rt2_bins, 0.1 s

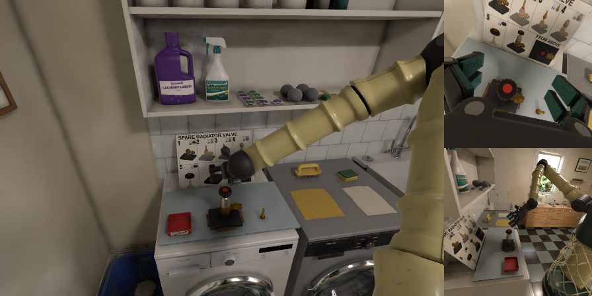R 699 -422 267, 71 -24 -66, -31 -95 1, 112. Camera 127 -48 760, 75 -46 -48, -52 -85 0

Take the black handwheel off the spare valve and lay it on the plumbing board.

0 129 130 115 129 131 128 43
